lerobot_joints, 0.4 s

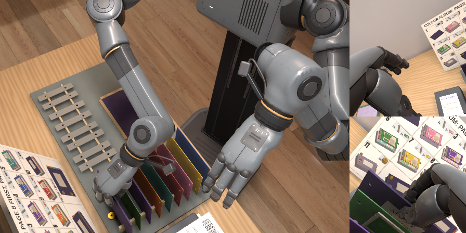R joints 71 24 -86 80 31 -73 98, 659 38 123, 9 -3 -100, 98 -19 10, 0, tips 17 38 123, 24 54 125, 6 53 125, -13 52 121. L joints 40 44 -3 123 45 -115 36, 548 260 415, 0 0 -100, -100 0 0, 96, tips 17 13 122, 29 -106 123, 6 -107 125, -18 -107 121. Torso joints 731. Camera 903 357 1091, -47 -31 -83, -63 77 6
{"right_j1.pos": 70.8, "right_j2.pos": 23.9, "right_j3.pos": -86.4, "right_j4.pos": 80.4, "right_j5.pos": 31.2, "right_j6.pos": -72.7, "right_j7.pos": 97.6, "right_grip.pos": 0, "right_thumb_x.pos": 16.8, "right_thumb_y.pos": 37.8, "right_thumb_z.pos": 123.4, "right_index_x.pos": 24.1, "right_index_y.pos": 54.2, "right_index_z.pos": 125.2, "right_middle_x.pos": 5.6, "right_middle_y.pos": 53.3, "right_middle_z.pos": 124.8, "right_ring_x.pos": -13.0, "right_ring_y.pos": 51.5, "right_ring_z.pos": 120.7, "left_j1.pos": 40.2, "left_j2.pos": 43.7, "left_j3.pos": -2.6, "left_j4.pos": 123.2, "left_j5.pos": 45.4, "left_j6.pos": -115.0, "left_j7.pos": 36.0, "left_grip.pos": 100, "left_thumb_x.pos": 16.9, "left_thumb_y.pos": 12.6, "left_thumb_z.pos": 122.0, "left_index_x.pos": 29.1, "left_index_y.pos": -106.0, "left_index_z.pos": 123.5, "left_middle_x.pos": 5.6, "left_middle_y.pos": -106.9, "left_middle_z.pos": 124.6, "left_ring_x.pos": -18.0, "left_ring_y.pos": -107.0, "left_ring_z.pos": 121.0, "t1.pos": 731.2}

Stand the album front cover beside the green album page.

{"right_j1.pos": 70.8, "right_j2.pos": 23.9, "right_j3.pos": -86.3, "right_j4.pos": 80.4, "right_j5.pos": 31.2, "right_j6.pos": -72.7, "right_j7.pos": 97.5, "right_grip.pos": 8, "right_thumb_x.pos": 16.8, "right_thumb_y.pos": 33.4, "right_thumb_z.pos": 123.5, "right_index_x.pos": 24.7, "right_index_y.pos": 60.2, "right_index_z.pos": 125.3, "right_middle_x.pos": 5.6, "right_middle_y.pos": 58.9, "right_middle_z.pos": 124.8, "right_ring_x.pos": -13.6, "right_ring_y.pos": 57.5, "right_ring_z.pos": 120.9, "left_j1.pos": 40.2, "left_j2.pos": 43.7, "left_j3.pos": -2.6, "left_j4.pos": 123.2, "left_j5.pos": 45.4, "left_j6.pos": -115.0, "left_j7.pos": 36.0, "left_grip.pos": 100, "left_thumb_x.pos": 16.9, "left_thumb_y.pos": 12.6, "left_thumb_z.pos": 122.0, "left_index_x.pos": 29.1, "left_index_y.pos": -106.0, "left_index_z.pos": 123.5, "left_middle_x.pos": 5.6, "left_middle_y.pos": -106.9, "left_middle_z.pos": 124.6, "left_ring_x.pos": -18.0, "left_ring_y.pos": -107.0, "left_ring_z.pos": 121.0, "t1.pos": 731.2}
